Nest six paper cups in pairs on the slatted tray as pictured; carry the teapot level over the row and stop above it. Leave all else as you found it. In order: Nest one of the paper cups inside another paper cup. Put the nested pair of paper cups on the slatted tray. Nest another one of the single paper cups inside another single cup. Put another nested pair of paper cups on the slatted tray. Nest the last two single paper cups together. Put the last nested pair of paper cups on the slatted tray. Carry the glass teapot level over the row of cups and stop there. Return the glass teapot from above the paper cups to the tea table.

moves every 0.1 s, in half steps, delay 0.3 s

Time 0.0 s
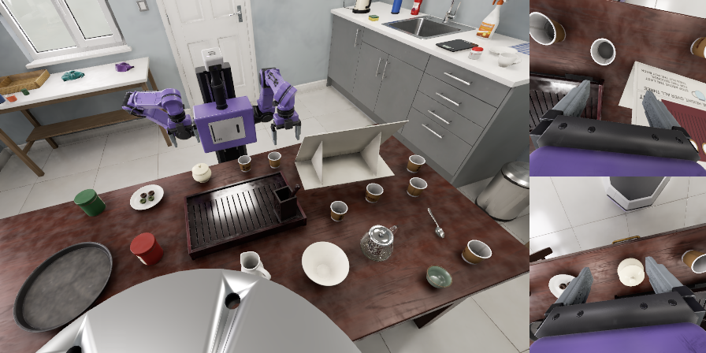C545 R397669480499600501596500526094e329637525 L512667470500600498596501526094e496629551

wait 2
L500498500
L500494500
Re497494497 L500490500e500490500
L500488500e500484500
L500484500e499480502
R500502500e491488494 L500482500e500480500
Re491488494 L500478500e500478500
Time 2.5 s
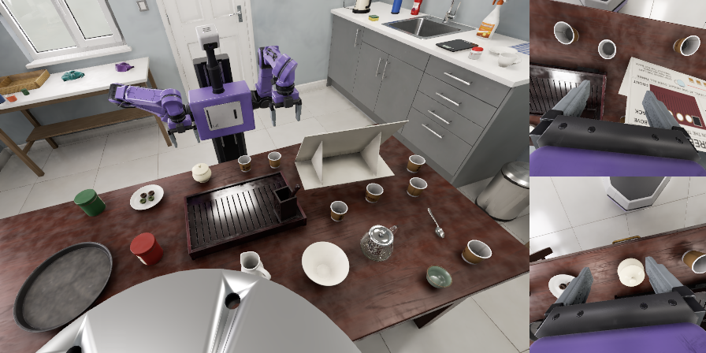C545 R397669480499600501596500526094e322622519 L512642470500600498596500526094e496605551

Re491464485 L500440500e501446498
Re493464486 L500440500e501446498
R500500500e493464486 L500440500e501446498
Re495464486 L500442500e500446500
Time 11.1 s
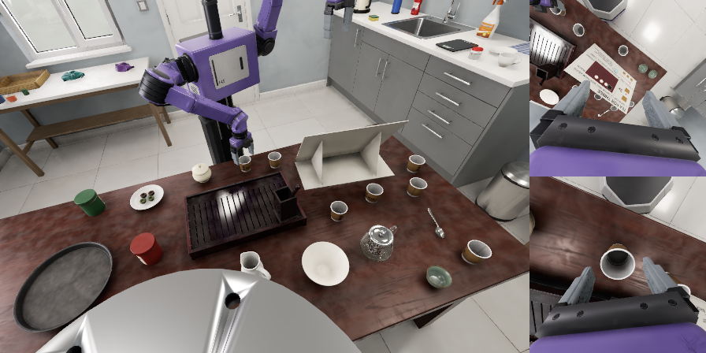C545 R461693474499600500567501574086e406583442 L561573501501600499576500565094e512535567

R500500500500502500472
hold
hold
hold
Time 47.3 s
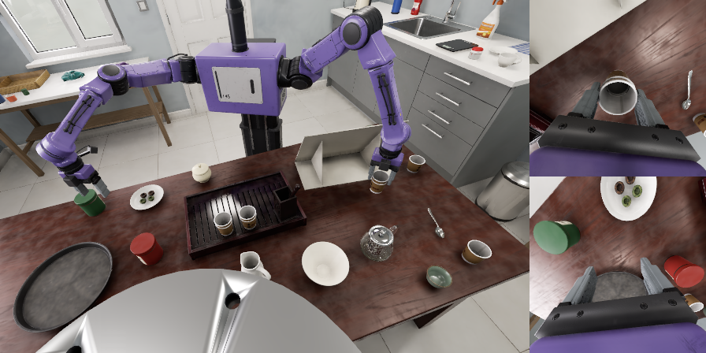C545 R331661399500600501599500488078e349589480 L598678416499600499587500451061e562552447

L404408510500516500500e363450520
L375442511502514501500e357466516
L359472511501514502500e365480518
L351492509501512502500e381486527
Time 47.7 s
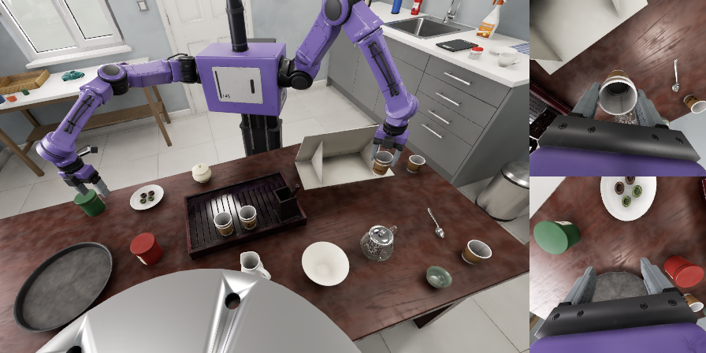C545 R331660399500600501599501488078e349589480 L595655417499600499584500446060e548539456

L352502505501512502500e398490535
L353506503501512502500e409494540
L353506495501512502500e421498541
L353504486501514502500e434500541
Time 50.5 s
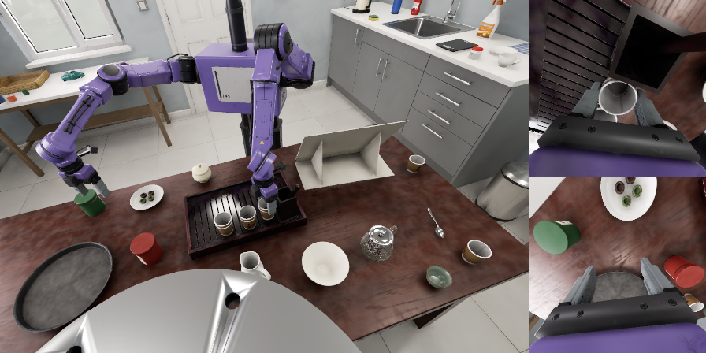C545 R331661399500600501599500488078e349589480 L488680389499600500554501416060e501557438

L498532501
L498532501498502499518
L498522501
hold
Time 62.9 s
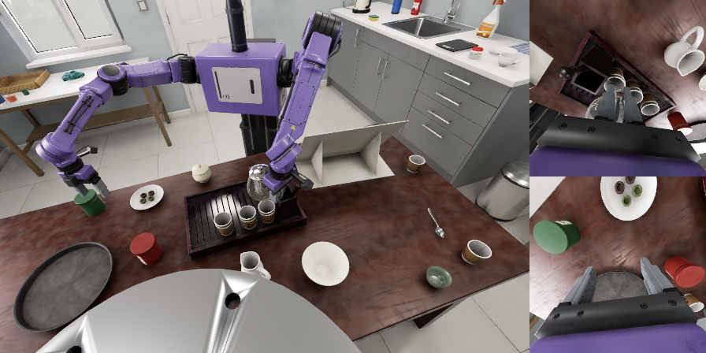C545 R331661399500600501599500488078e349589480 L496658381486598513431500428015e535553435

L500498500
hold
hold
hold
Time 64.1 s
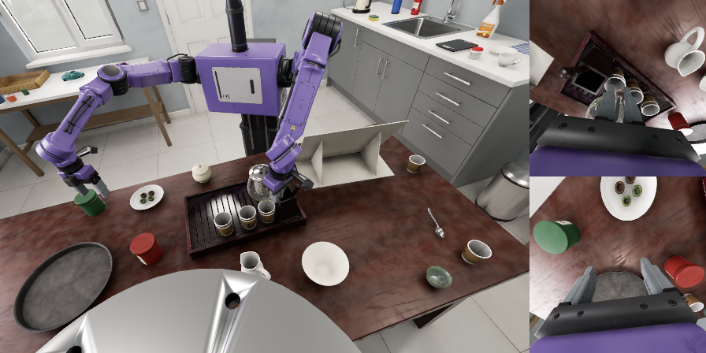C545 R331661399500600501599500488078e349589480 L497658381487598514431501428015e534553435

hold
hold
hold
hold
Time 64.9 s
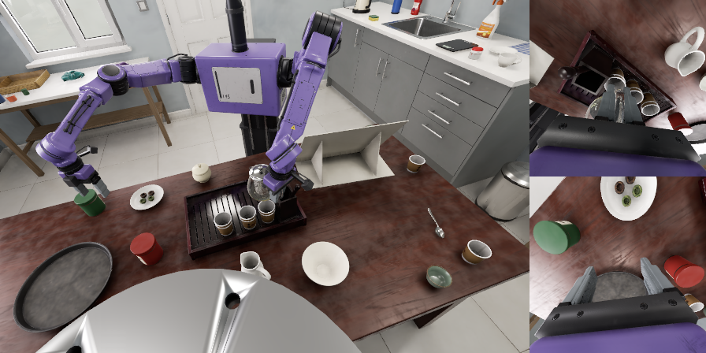C545 R331661399500600501599500488078e349589480 L497658381487598514431501428015e534553435

hold
L499496502
hold
hold
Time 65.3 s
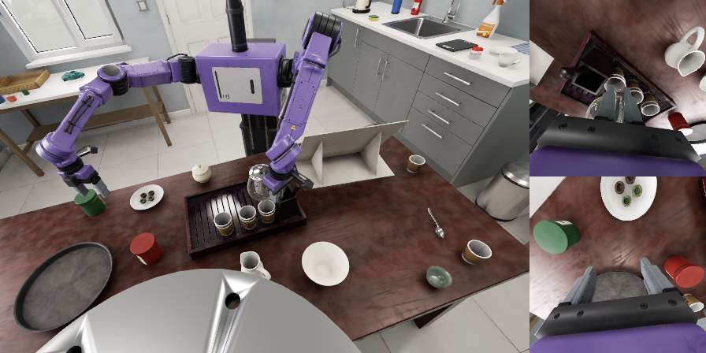C545 R331661399500600501599500488078e349589480 L497658381487598514431501428015e534553435

L509496490501496502500
L521496475500490500500
L547496448500480500500
L569496427500472500500
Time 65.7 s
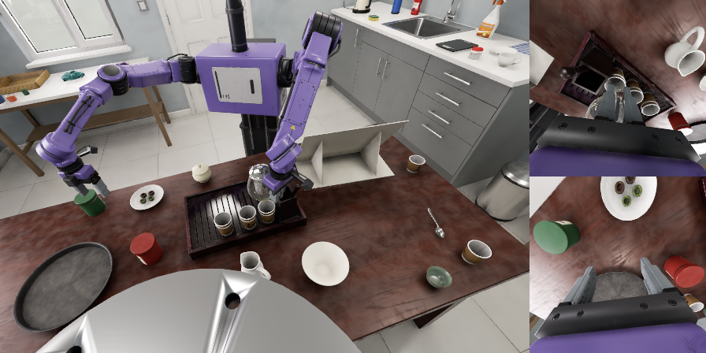C545 R331661399500600501599500488078e349589480 L497658381487598514431501428015e535553435

L585496411501466502500
L589498405501462502500
L591498404500462500500
L592498408500460500500
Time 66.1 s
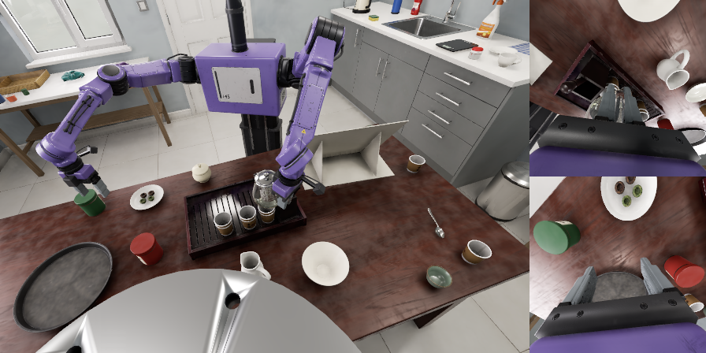C545 R331661399500600501599500488078e349589480 L504657372485598512440501420015e536555433

L598498416500460500500
L606500426500458500500
L617502442500456500500
L623502456498454499500
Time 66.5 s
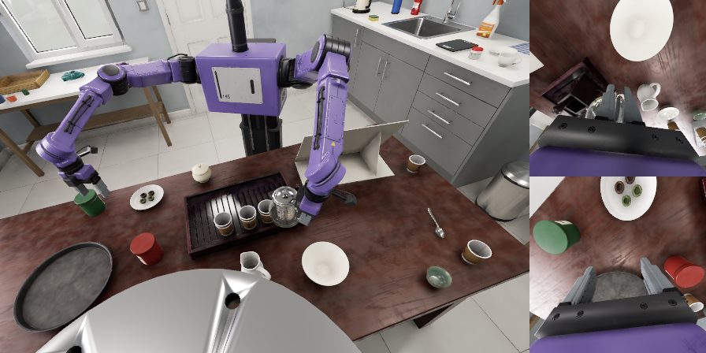C545 R331661399500600501599500488078e349589480 L520657355483598509459501409015e540564427

L628500476498452501500
L628498494499452502500
L631496514500454500500
L629496529500456500500e552490522
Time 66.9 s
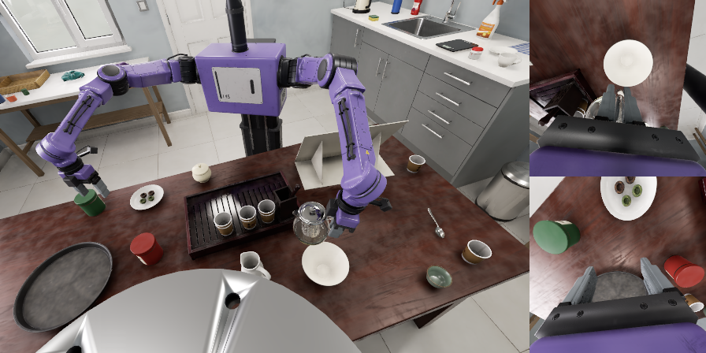C545 R331661399500600501599500488078e349589480 L539658345481598505484502401015e545575423

L627496544500460500500
L622496555499460502500
L618500562500460500500
L613504565500460500500
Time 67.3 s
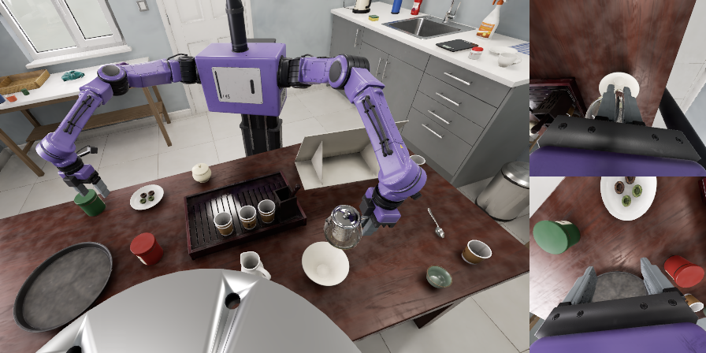C545 R331661399500600501599500488078e349589480 L562658347481598499511501401015e554576426

L605516558502460501500
L593530549501464502500
L571552537499472502500
L553570528500484500500
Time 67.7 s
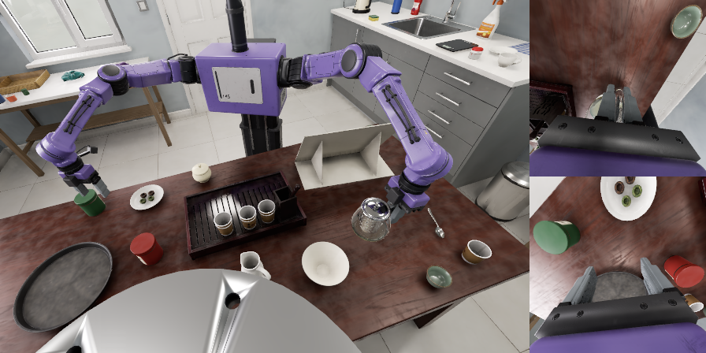C545 R331661399500600501599500488078e349589480 L582659356482598494534501406015e563572432

L531588523500492500500
L517596515500494500500
L504602509
L498602506498496501500
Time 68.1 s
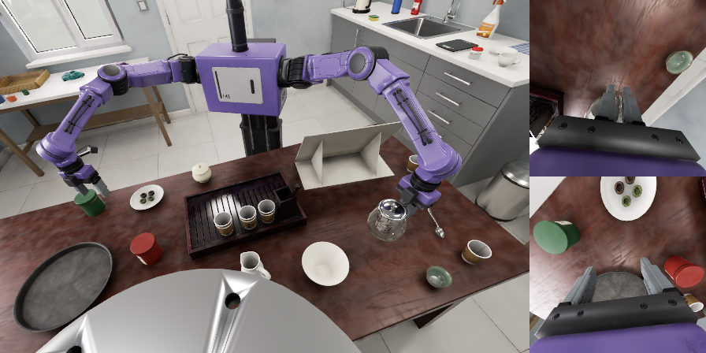C545 R331661399500600501599500488078e349589480 L594668363483598493548502412015e569575435

L494600500498496501500
L495594497
L497578497498498501500
L498558499
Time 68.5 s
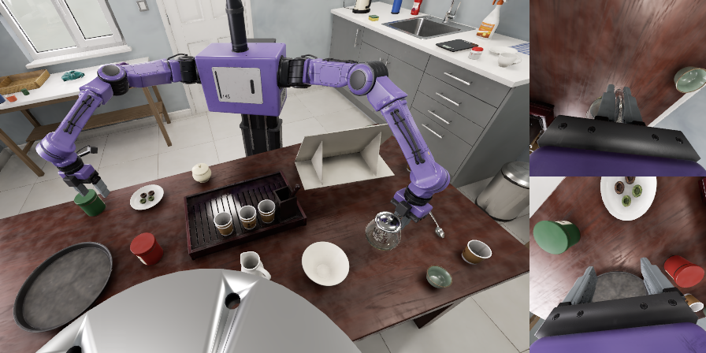C545 R331661399500600501599500488078e349589480 L595686364483598493550502414015e571585432

L498540501
L498532501498500499540
L498520501498500499540
L498512499498500501525
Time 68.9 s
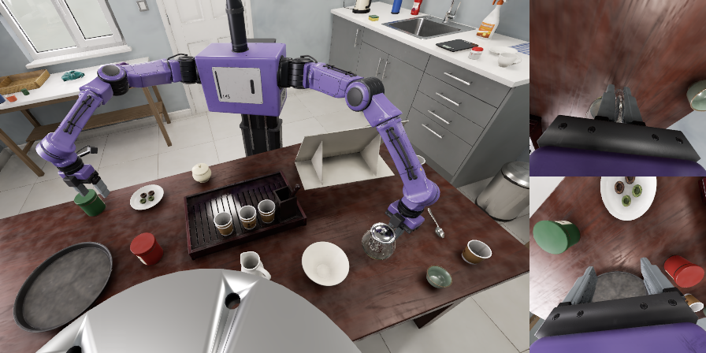C545 R331661399500600501599500488078e349589480 L595699364484598492551502414015e570596430

hold
L500500500
L501486502500500500500
L503468505
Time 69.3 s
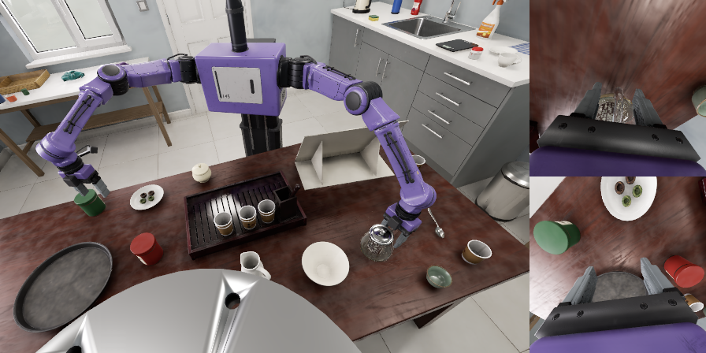C545 R331661399500600501599500488078e349589480 L595703364483598491551501414056e569599429

L501442504
L497420503
L497398503
L500382506
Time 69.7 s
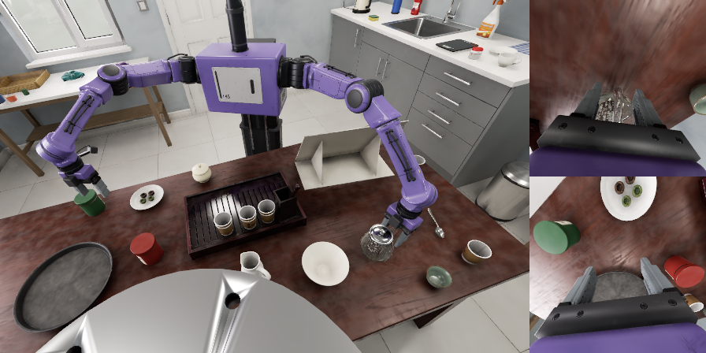C545 R331661399500600501599500488078e349589480 L595700364483598491552501414056e570598430

L506374508
L509376506502500501538e495422528
L509398504
L506426502
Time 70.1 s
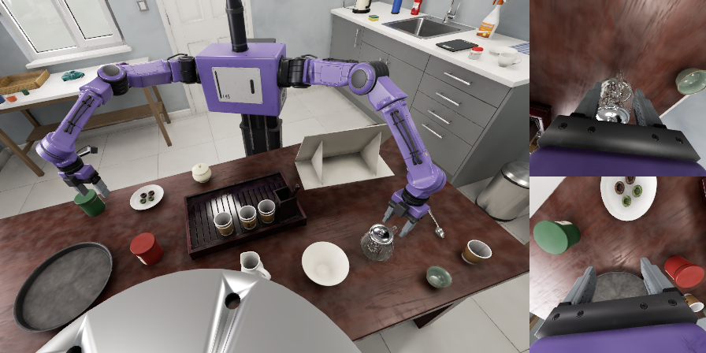C545 R331661399500600501599500488078e349589480 L595683365483598490552500414056e572585433

L504458501
hold
L500494500
hold
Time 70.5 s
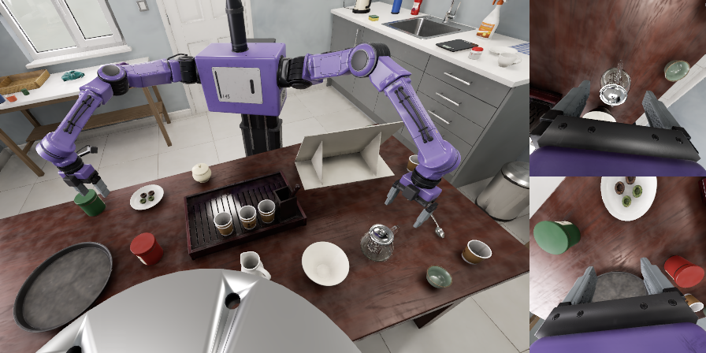C545 R331661399500600501599500488078e349590480 L596667366483598491552501414094e571573437

hold
hold
hold
hold
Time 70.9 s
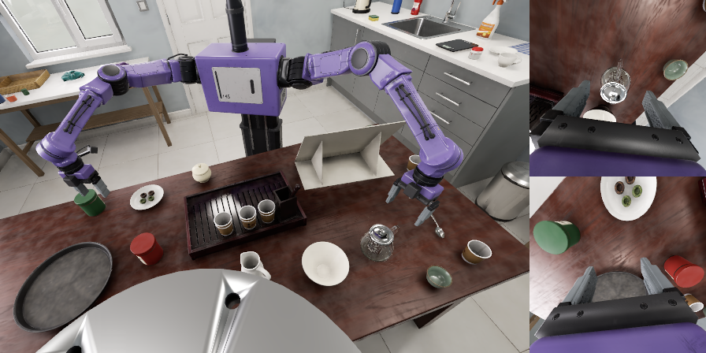C545 R331661399500600501599500488078e349590480 L596665366483598491552501414094e571572438

L501500498
hold
hold
hold
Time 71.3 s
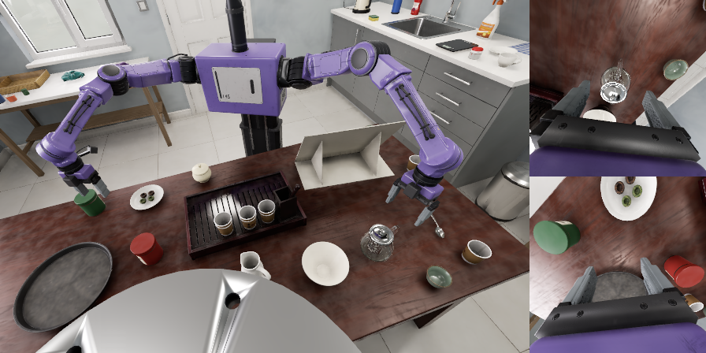C545 R331661399500600501599500488078e349590480 L596665365483598491552501414094e571572438

hold
hold
hold
hold
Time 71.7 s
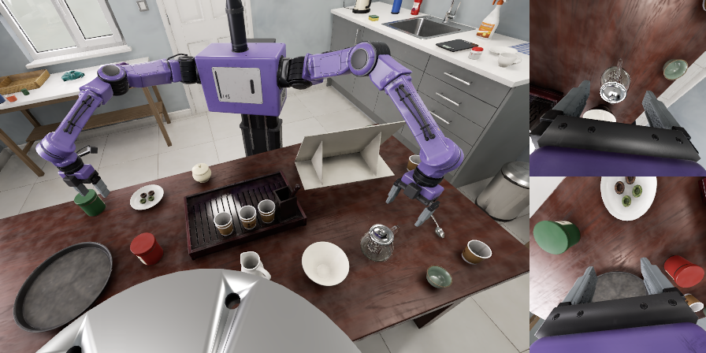C545 R331661399500600501599500488078e349590480 L596665365483598491552501414094e571573438

hold
hold
hold
hold
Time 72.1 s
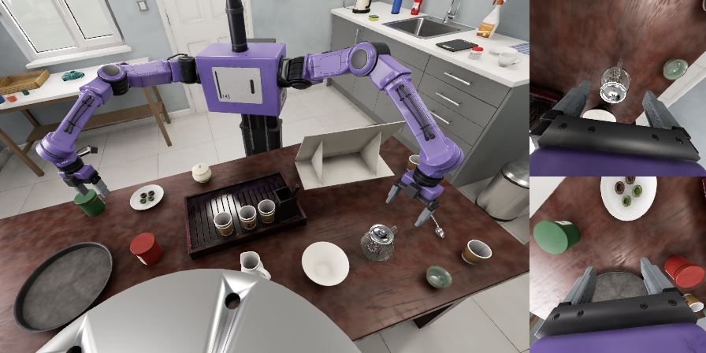C545 R331661399500600501599500488078e349590480 L596665365483598491552501414094e571573438

hold
hold
hold
hold
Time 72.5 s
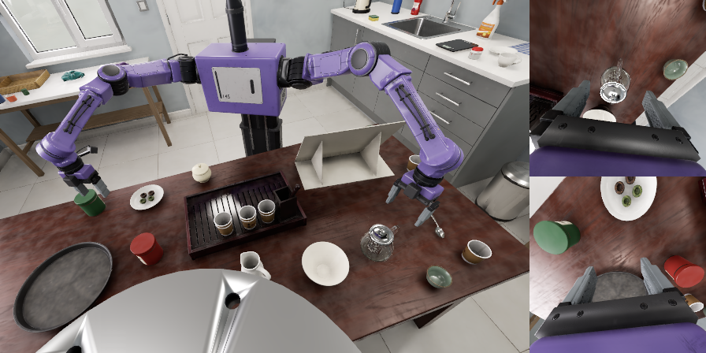C545 R331661399500600501599500488078e349590480 L596665365483598491552501414094e571573438

hold
hold
hold
hold
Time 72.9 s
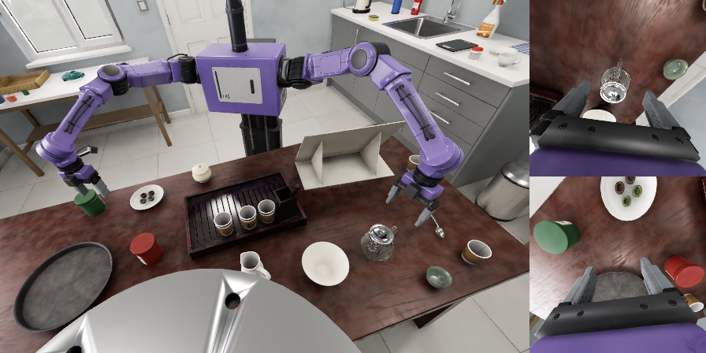C545 R331661399500600501599500488078e349590480 L596665365483598491552501414094e571573438

done
